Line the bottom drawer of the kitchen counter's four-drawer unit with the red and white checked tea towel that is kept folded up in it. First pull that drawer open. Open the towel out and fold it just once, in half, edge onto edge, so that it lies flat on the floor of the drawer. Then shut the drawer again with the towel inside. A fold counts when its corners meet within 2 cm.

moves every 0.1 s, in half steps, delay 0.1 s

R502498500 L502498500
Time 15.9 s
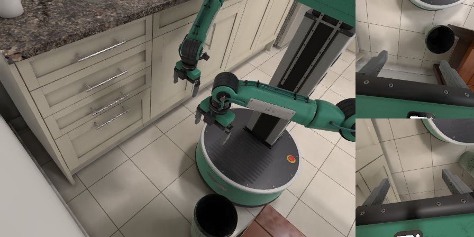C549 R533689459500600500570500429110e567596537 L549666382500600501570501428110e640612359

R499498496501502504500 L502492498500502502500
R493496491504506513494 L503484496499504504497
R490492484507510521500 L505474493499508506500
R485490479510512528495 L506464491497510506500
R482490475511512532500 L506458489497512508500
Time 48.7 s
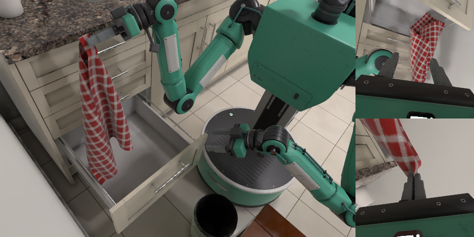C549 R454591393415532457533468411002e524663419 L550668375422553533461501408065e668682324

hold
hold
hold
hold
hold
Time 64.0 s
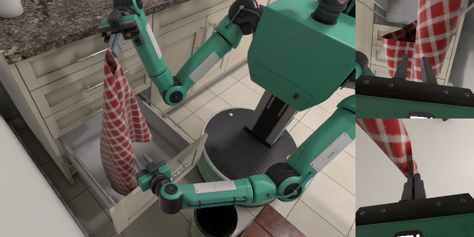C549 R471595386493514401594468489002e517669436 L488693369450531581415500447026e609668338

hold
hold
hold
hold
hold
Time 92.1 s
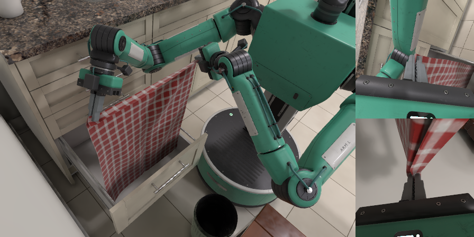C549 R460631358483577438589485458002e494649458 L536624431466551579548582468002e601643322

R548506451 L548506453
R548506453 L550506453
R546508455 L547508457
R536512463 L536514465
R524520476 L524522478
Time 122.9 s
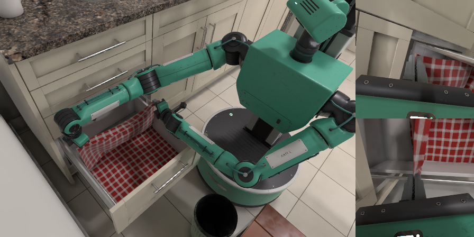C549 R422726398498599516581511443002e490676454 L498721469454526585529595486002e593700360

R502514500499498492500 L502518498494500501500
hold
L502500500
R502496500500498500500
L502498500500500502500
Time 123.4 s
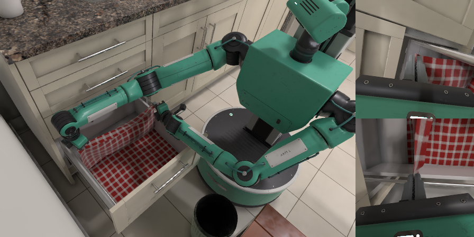C549 R422730398503599516583506444002e491674450 L498725469454529584529594483002e592699360

hold
hold
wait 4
R504498499 L504498499
R509504493497502506500 L509504493496502497500
R517514484494504511500 L514512486493506495500
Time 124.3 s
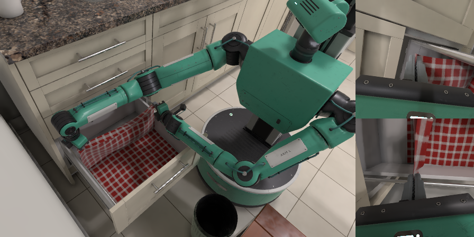C549 R422730398503599516583506444002e491674450 L498725469454529584528594483002e592699360

R524524478491506517500 L522518477489510492500
R529530472491506521500 L527524472485512490500
R531534469488508524500 L529526468484512487500
R531534469488508524500 L531526471484512487500
R531532471488508524500 L531526469484512487500
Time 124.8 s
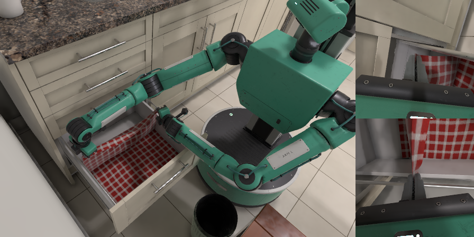C549 R428737392488599508578515439002e494685459 L503730463464541584534590471002e592696354

R531532469488506524500 L531526469484514489500
R532534467488506524500 L531528469484514489500e493480483
R532534467488508526500 L529526468484514487500e492478485
R531534469488508526500 L529526468484512487500e494482487
R529534470486506524500 L529526468484512487500e496484489
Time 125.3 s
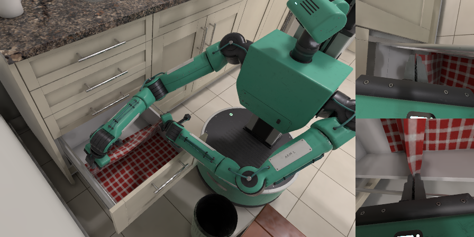C549 R436746384466594499569524432002e500696465 L511738455478556580539580455002e591690348

R529534470485504516500 L529526470484510487500e493484491
R529536470487502508500 L527524472484506485500e491480491
R529538468484500497500 L524522476484502485500
R531540469482496489500e515516496 L522520477482498485500
R531540471480494485500 L522520477482496485500
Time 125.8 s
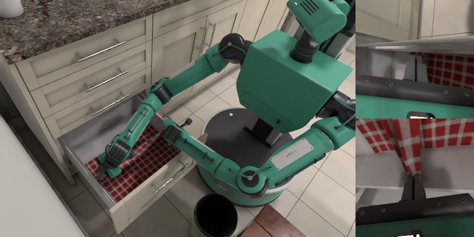C549 R443756375456589489564522427002e506704466 L518745447491568572545568441002e589685345

R529538470480494485500 L520520477482494485500
R529540470481494483500 L520520477482494485500
R529540470482494483500 L522520477482496483500
R529540472482494483500 L520520477482496483500
R529540470481494483500 L520520477482496485500
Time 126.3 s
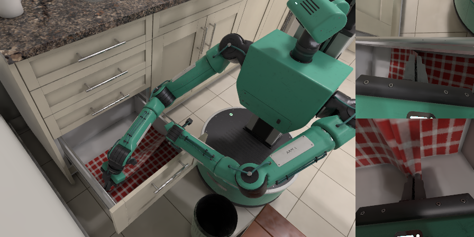C549 R451768368471592472570500428002e510708465 L524751441499580561556551434002e586680344

R529540470481494483500 L520518477482496485500
R527538472480494485500 L522518477482496485500
R529538470480494485500 L522520477482494485500e489484508
R529538472480494485500 L522518479484496485500e488484510
R522528477484496487500 L515512482488496488500
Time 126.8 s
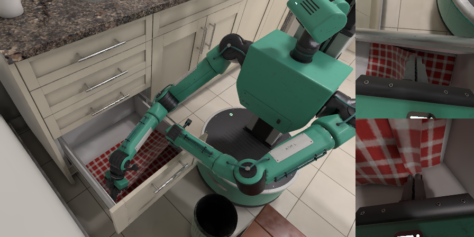C549 R459779360487588455572477434002e515712462 L529757435509588547565531431002e584676345

R515520484489498492500 L512508488491498491500
R509508491495498495500 L507504495495498495500
L504500499
hold
R500498500
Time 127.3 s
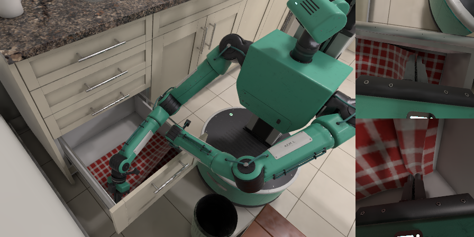C549 R462784356495585448571466439002e517714459 L531759433514590542568522430002e583674346

hold
hold
L505496497502508498500
L509494491505514495500
L512492490508518491500
L512490490508520491500
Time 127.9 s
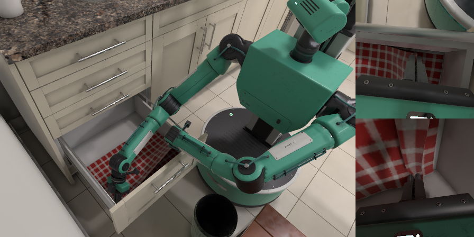C549 R462784356495585448571466439002e517714459 L532759431519588543564522426002e583675346

L508492491505514495500
hold
hold
hold
hold
R500496500500500500510 L502498500500500500510
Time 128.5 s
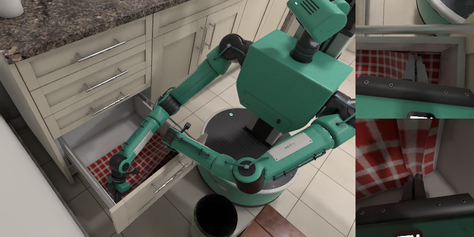C549 R462784356495585448571466439002e517714459 L533758430525586544559522422002e584676346

R500492500500500500525 L502498500500500500525
R500488500
R502488500500500500521 L500496500500500500518
R502488500
R502486502500500500505 L500492500500498500504
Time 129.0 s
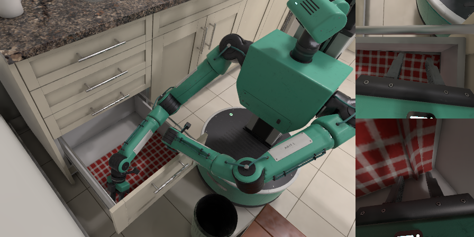C549 R462782356495585448571466439044e517714459 L533757430525586544559522422045e584676346

R501476506500500498500 L498480500496490497500
R500468510501500494500 L494464501492482497500
R500460514499498492500 L492452501488476496500
R501456516500498490500 L490446500487470494500e487454490
R503454519500498488500 L489442502487468492500e485448493
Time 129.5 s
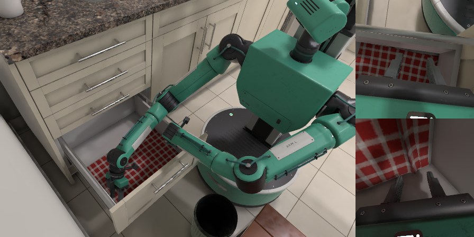C549 R462775359499585448570463439050e515713462 L532750430522588542570516430049e582671345

R501456516500498488500 L489444502489470494500e487450496
R500464514501498492500 L492454501490476496500
R501474508501498494500 L496468501492484497500
R501486506 L498482502496492497500
hold
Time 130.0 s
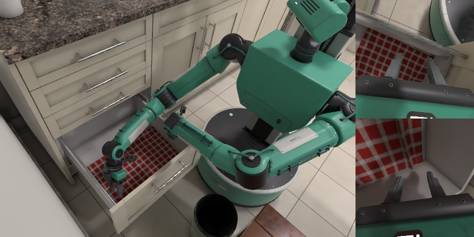C549 R462767362507585448568458440050e512710466 L530739431518591538584506446049e579660343

hold
hold
R503494507504498503493 L508478491497506506500
R504492513510496504479 L511456482494514511503
R507488521513494506500 L515430472491522517500
R508486528517494509487 L520416467491528519500e505426468
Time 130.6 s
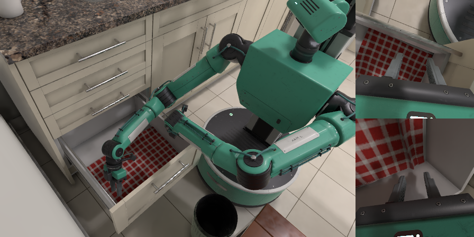C549 R462766364507587451569461439028e511710467 L531734429516592536581508442052e580655341

R507486532519492509500 L522410465489530520500e509418467
R509488532521492509491e493492503 L522410463489532520500e516420466
R515494533519492507500e486492514 L526414462489532520500e520426465
R519500535519494507495 L531418460489530520503e526426464
R521504536515500507500 L544424456489524518500
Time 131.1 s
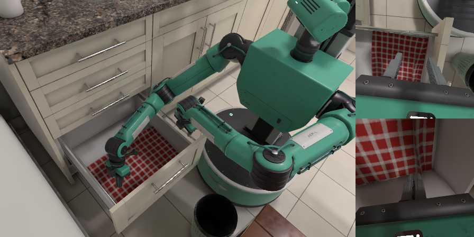C549 R465764372503594466576476439003e509707471 L536712420506597523560515422052e583634331

R527510535511508506500 L555428450492520515500
R530518537510514504500 L568436444492518513500
R534522538508516503500 L574442441492516511500
R538526541508516503500 L581446440492514511500e571450439
R540530539508516503500 L581448438492514511500e579452438
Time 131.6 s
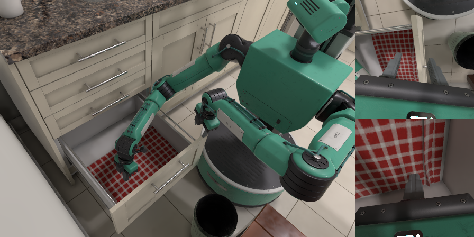C549 R471767381496597477572487432000e510709480 L551694406495599515542515411055e596618318

R542532539506516503500 L583448438492516511500e584456443
R541532537506516503500 L580450442494514511500e590460446
R536532530504508501500 L564460454495512507500e576472456
R531532519503496496500 L548470465495508505500
R527532510500480490500 L528484480498504502500
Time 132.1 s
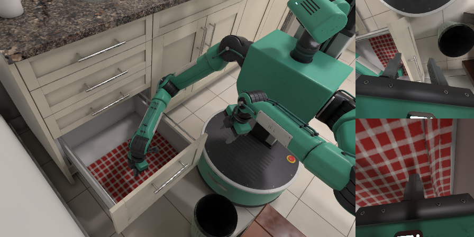C549 R482776391491598483563492423000e516713488 L571682391486598510529514405055e618607304

R524528502494470487500
R521526495492466485500
R522524491492466485500
R521514483491474482500
R523506481489482478500
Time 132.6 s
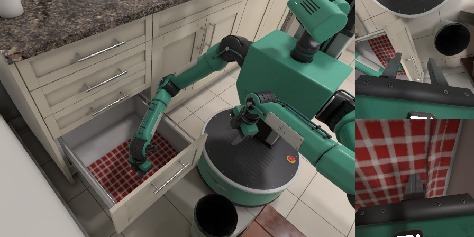C549 R488784392507597479578481441000e516713489 L574680389485598509527513405055e622606302

R522500477488486476500
R524498476488486474500
R524498476488484474500
R522496477490486476500
R519498481493490483500
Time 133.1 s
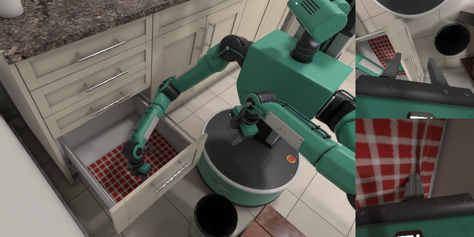C549 R494785386532590472579458456000e517715482 L574680389485599509527513405055e622606302

R514498486494492487500
hold
R502496498
hold
hold
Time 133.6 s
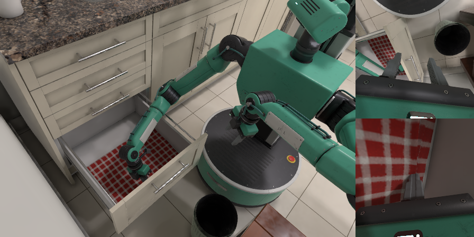C549 R497785383543585470577448462000e517715478 L574680389485599509527513405055e622606302

hold
hold
R500500500
R500502502
hold
R500498500
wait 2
R494490499500508502500
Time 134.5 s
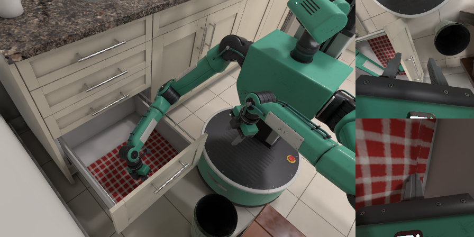C549 R497785383543585470577448462000e517715478 L574680389485599509527513405055e622606302

R488480498499518506500
R478470496499528508500
R473466490498532510500
R465470478495528507500
R457476463491522507500
